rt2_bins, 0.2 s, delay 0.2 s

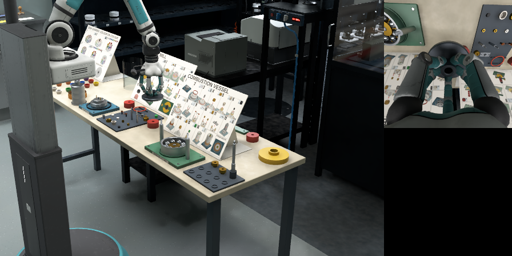R 434 -131 1061, 1 1 -100, 80 60 1, 23, tips 0 -19 145, 19 -5 145, 13 16 145, -11 16 146, -18 -6 145. Base. Camera -840 -2004 1855, 58 72 -40, 78 -63 1

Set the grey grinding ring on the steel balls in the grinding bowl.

0 121 90 129 128 128 128 217 128 128 128 128 128 128 128 128 128 128 128 128 128 128 128 128 128 128
